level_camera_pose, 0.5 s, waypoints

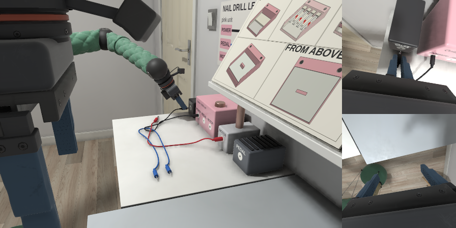R -106 131 184, 0 100 0, 25 0 -97, 110. L 52 359 1006, 53 83 14, 26 0 -96, 11. Base. Camera 411, 0 37 93, 100 1 0
R473533296500600500525500403110 L513590502553583514526500404011 B500500500

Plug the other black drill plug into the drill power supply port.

R474533296 L514590502553583514526500404000
